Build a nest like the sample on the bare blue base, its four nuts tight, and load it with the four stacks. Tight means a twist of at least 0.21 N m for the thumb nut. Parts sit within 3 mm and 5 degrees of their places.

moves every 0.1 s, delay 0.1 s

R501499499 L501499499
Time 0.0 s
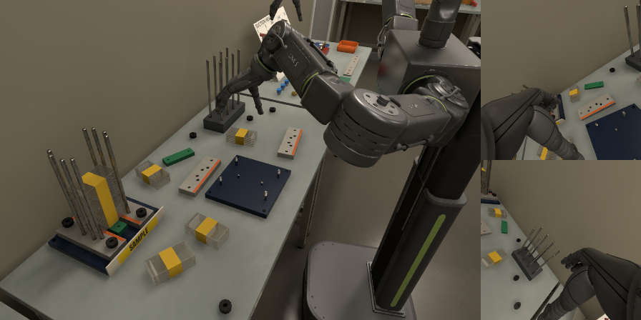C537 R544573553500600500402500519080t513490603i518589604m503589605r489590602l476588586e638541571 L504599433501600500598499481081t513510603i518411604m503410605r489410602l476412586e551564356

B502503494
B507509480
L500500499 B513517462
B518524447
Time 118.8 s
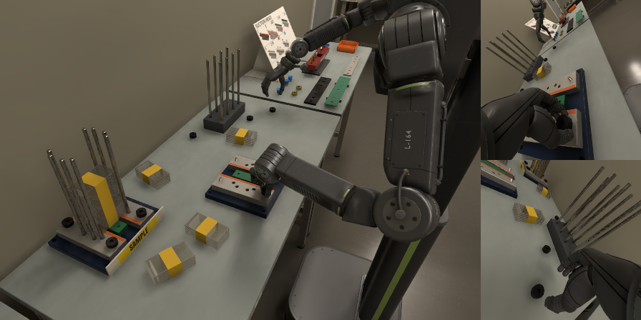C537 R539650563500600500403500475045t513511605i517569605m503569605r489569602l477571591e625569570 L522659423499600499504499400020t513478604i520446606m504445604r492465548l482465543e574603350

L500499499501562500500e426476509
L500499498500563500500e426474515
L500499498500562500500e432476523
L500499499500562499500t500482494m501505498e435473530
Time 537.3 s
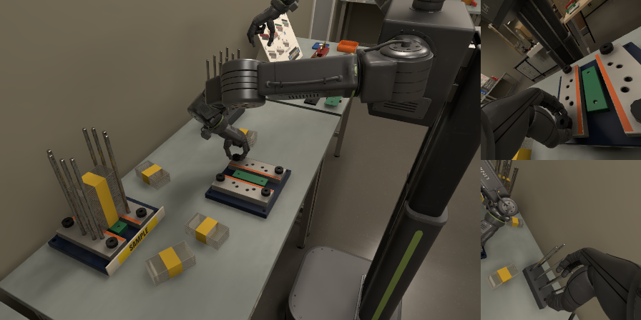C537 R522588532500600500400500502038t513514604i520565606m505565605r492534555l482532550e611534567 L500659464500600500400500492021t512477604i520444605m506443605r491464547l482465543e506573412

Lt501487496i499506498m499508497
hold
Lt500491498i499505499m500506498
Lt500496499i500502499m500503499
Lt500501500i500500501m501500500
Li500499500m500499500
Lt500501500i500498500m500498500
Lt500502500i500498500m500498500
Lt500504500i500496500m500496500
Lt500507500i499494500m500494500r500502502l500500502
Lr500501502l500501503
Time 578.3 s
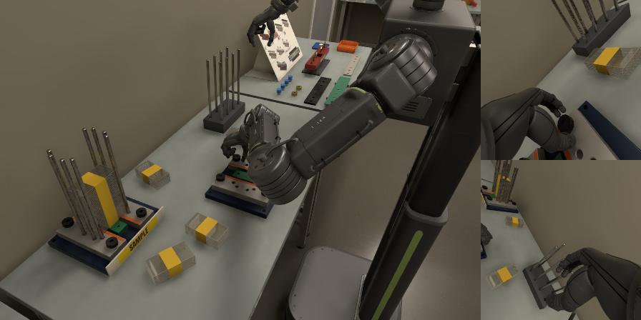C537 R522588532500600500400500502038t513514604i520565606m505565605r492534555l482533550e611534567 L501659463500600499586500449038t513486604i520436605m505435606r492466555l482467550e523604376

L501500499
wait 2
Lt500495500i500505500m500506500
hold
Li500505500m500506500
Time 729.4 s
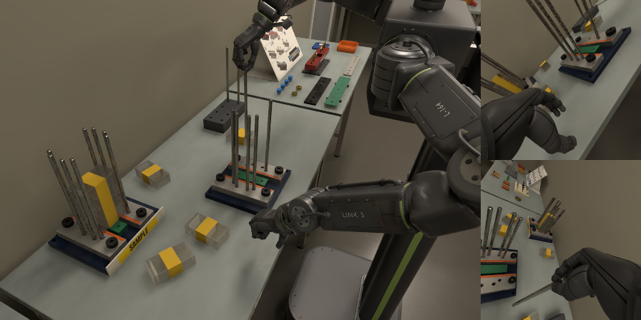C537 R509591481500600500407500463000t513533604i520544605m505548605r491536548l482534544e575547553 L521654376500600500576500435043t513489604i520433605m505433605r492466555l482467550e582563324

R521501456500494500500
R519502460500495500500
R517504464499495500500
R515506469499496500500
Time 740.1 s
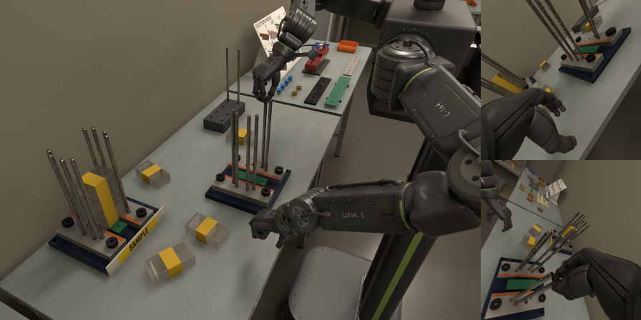C537 R522602455500600500412500452000t513534604i520545606m505546605r491536548l483534544e562551539 L521654376500600500576500435043t513489604i520433605m505433605r492466555l482467550e582563324

R502503501
hold
hold
hold
R501502501t500505498i500497499m500499499r500500501
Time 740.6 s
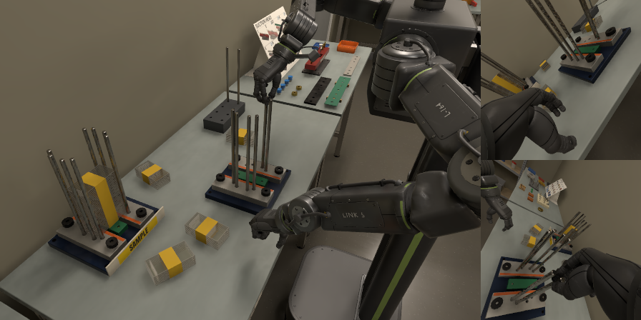C537 R522603455500600500412500452000t513534604i520545606m505546605r491536548l483534544e562551540 L521654376500600500576500435043t513489604i520433605m505433605r492466555l482467550e582563324

Rt500498500i500503500m500503500r500499503l500499503
Rt500491500i501509500m500509500r500499504l500498504
Rt500488501i501512501m500510501r500499505l500498505
Ri500510500r500499504l500500504
Rt500495500i499505499r500499504
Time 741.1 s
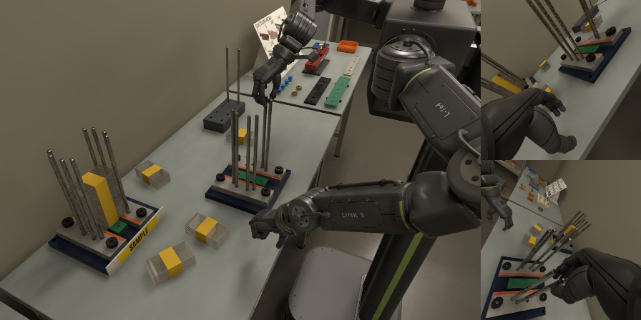C537 R522604455500600500412500452013t513527604i521552606m505553605r491535552l483532548e562552540 L521654376500600500576500435043t513489604i520433605m505433605r492466555l482467550e582563324

Ri499501499m500501500
Rr500500501
hold
hold
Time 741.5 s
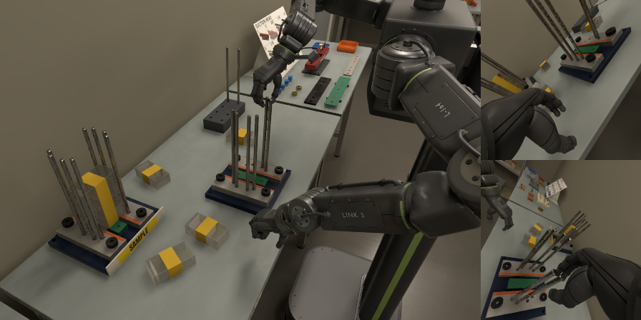C537 R522604455500600500412500452022t513522604i520557605m505557605r491534556l482533550e562552540 L521654376500600500576500435043t513489604i520433605m505433605r492466555l482467550e582563324

hold
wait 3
R502497501t500498500i500502500m500502500
R502494501
R502489500
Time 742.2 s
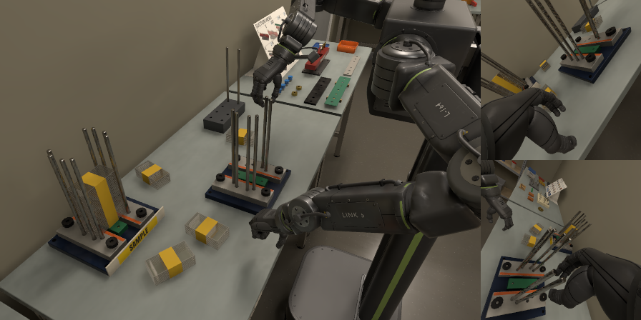C537 R522604455500600500412500452022t513522604i520557605m505557605r491534556l482533550e562551540 L521654376500600500576500435043t513489604i520433605m505433605r492466555l482467550e582563324

R502485501
R501482504
R500480510500501500500
R498483521500503500500
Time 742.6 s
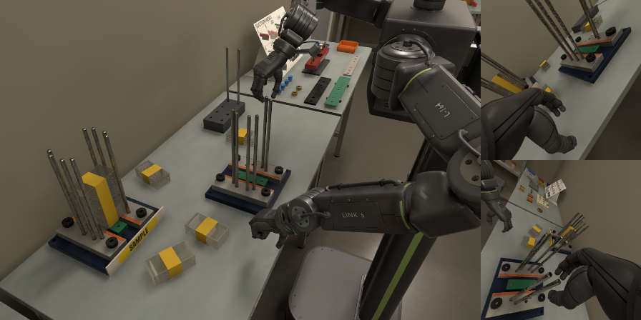C537 R522599455500600500412500452026t513520604i520559605m505559605r491534556l482533550e563549540 L521654376500600500576500435043t513489604i520433605m505433605r492466555l482467550e582563324

R496487531500504500500e517492519
R494492543500506500500e523496526
R492496552500507500500e528499530
R491498558500508500500
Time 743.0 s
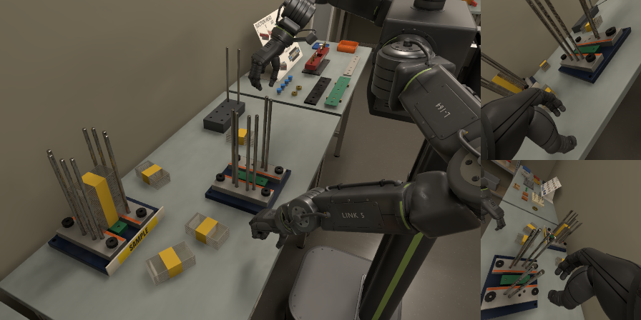C537 R520594465500600500410500456026t513520604i520559605m505559605r491534556l482533550e569546546 L521654376500600500576500435043t513489604i520433605m505433605r492466555l482467550e582563324

R490499561500509500500
R490500562500509500500
R489500562501509500500
R488500561501509500500
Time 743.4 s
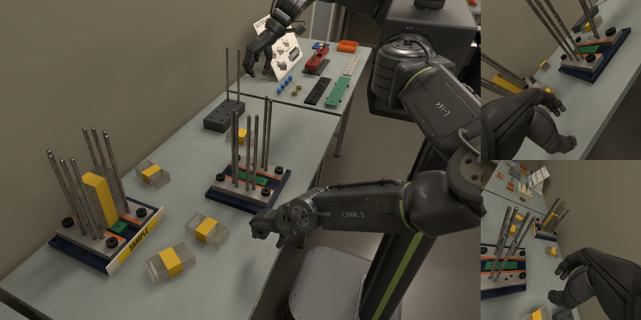C537 R516594485500600499406500465026t513520604i520559605m505559605r491534556l482533550e580548557 L521654376500600500576500435043t513489604i520433605m505433605r492466555l482467550e582563324

R488499560501509500500
R489499561500509500500e527503515
R491500561500509500500e526502513
R492500562500509500500
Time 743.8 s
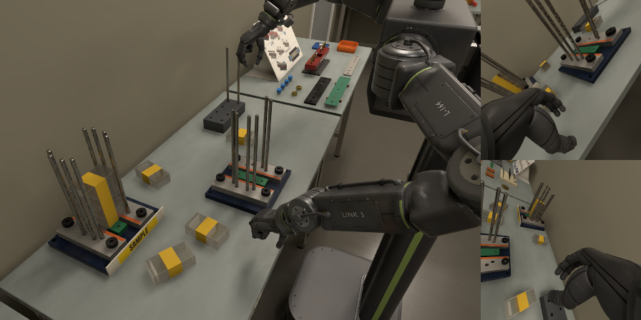C537 R512594506501600499403500475026t513520604i520559605m505559605r491534556l482533550e590550564 L521654376500600500576500435043t513489604i520433605m505433605r492466555l482467550e582563324

R491499561501509501500
R491500561501509501500
R490501559501509500500
R490501558501508500500
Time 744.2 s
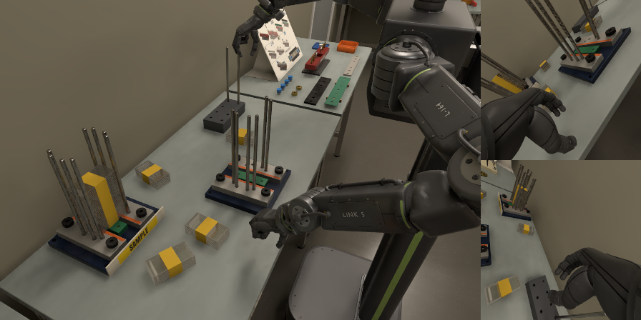C537 R508594527500600499401500485026t513520604i520559605m505559605r491534556l482533550e597552567 L521654376500600500576500435043t513489604i520433605m505433605r492466555l482467550e582563324

R490501557501508500500e505502502
R491503553500507500500e505502502
R493506548500506501500
R495508538
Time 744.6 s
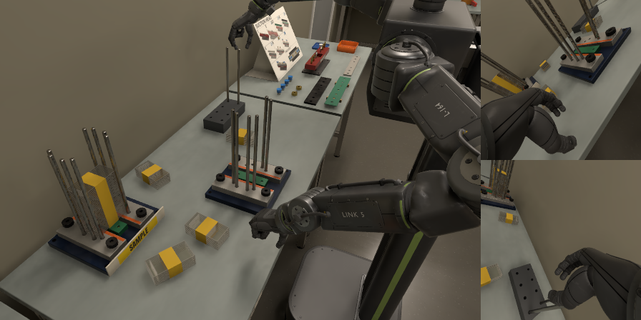C537 R504595547501600499400501495026t513520604i520559605m505559605r491534556l482533550e600553568 L521654376500600500576500435043t513489604i520433605m505433605r492466555l482467550e582563324

R497509529501502501500
R499508519501501500500
R500507512
R501504506
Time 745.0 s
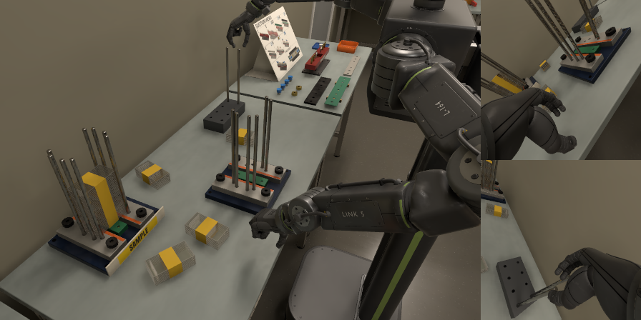C537 R502598558500600499400500498026t513520604i520559605m505559605r491534556l482533550e600555569 L521654376500600500576500435043t513489604i520433605m505433605r492466555l482467550e582563324

hold
hold
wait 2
R501502500
R501504501
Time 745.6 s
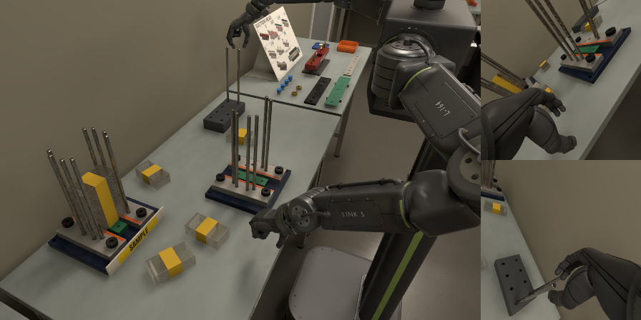C537 R502599560500600500400500498026t513520604i520559605m505559605r491534556l482533550e600556569 L521654376500600500576500435043t513489604i520433605m505433605r492466555l482467550e582563324

R501508501
R501511501
R502513501
R502514501
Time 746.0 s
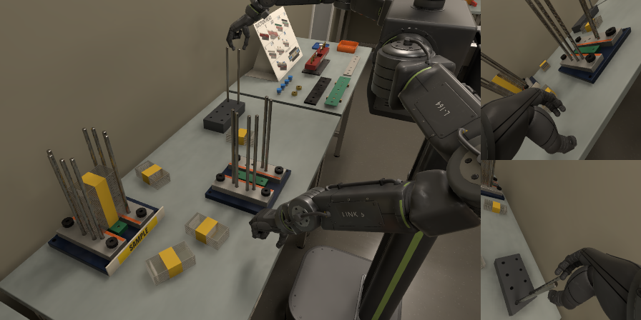C537 R502602560500600500400500498026t513520604i520559605m505559605r491534556l482533550e600557569 L521654376500600500576500435043t513489604i520433605m505433605r492466555l482467550e582563324

R502511502
R502508502
hold
hold
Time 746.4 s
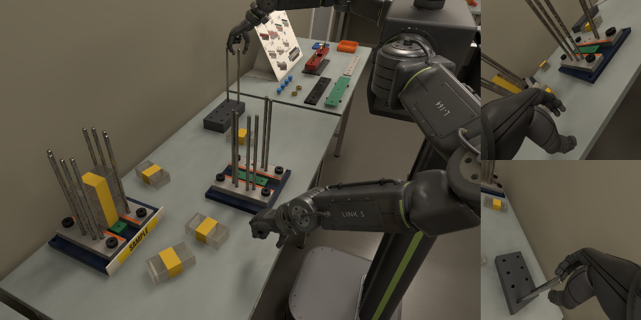C537 R502606561500600500400500498026t513520604i520559605m505559605r491534556l482533550e600559569 L521654376500600500576500435043t513489604i520433605m505433605r492466555l482467550e582563324

hold
hold
R501500500t500505500i500495500m500495500
hold
Ri500495500m500494500
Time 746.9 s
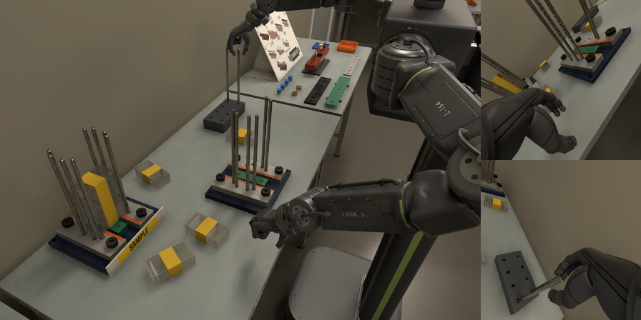C537 R502606561500600500400500498021t513522604i520556605m505556606r491534556l482533550e600559569 L521654376500600500576500435043t513489604i520433605m505433605r492466555l482467550e582563324

Rt500504500i500495500m500494500
Ri500495500m500494500
Rt500503500i500495500m500494500
Rt500504500i500495500m500494500
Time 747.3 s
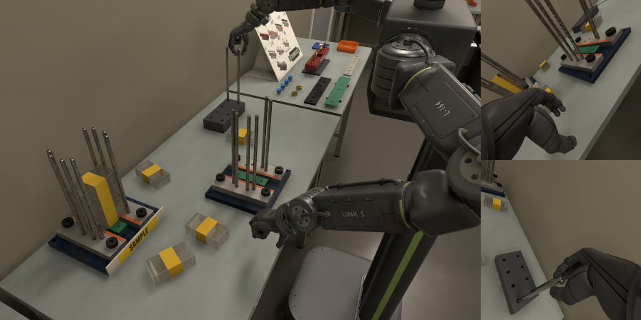C537 R502607561500600500400500498010t513527604i520550605m505549606r491534556l482533550e600559569 L521654376500600500576500435043t513489604i520433605m505433605r492466555l482467550e582563324

Ri500495500m500494500
Rt500504500i500495500
Rt500502499i500498499m500499499
Rt501507498i499497498m500498498r500500498l500500498
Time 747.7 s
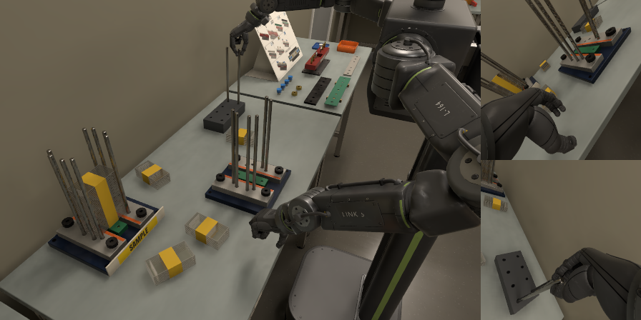C537 R502607561500600500400500498003t513529605i520546606m505543606r491534556l482533550e600559569 L521654376500600500576500435043t513489604i520433605m505433605r492466555l482467550e582563324

Rt501507497
Rt501508498i499495499m500497499r500500497l500500498
Ri499494498l500500498
Rt500506498r500500498l500500498
Rr500500498l500500498
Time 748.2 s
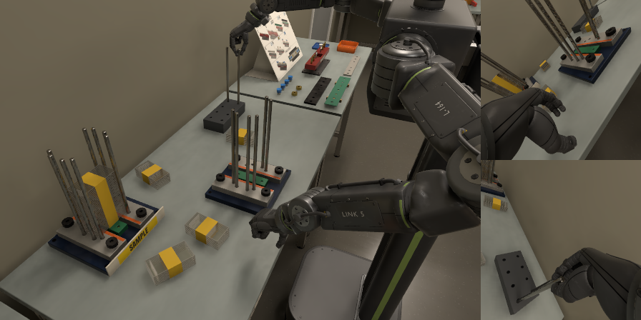C537 R502607561500600500400500498001t513531604i521547606m506542605r491534553l482533548e600559569 L521654376500600500576500435043t513489604i520433605m505433605r492466555l482467550e582563324

Rt501507498r500500498l500500498
hold
Rr500501498l500501498
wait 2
R501498500
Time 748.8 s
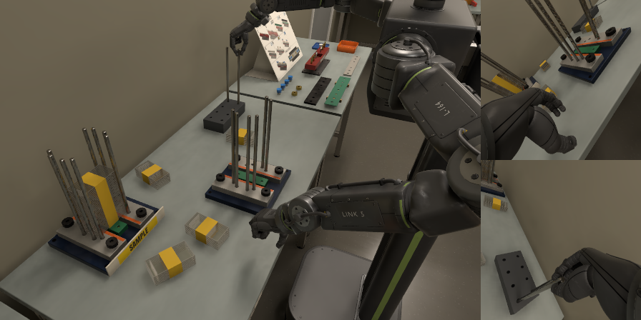C537 R502607561500600500400500498000t513531604i521546605m506541605r491535549l482534544e600559569 L521654376500600500576500435043t513489604i520433605m505433605r492466555l482467550e582563324

R500496500
R499493501
R499490501
R498487501i498494498m499500500r500501499
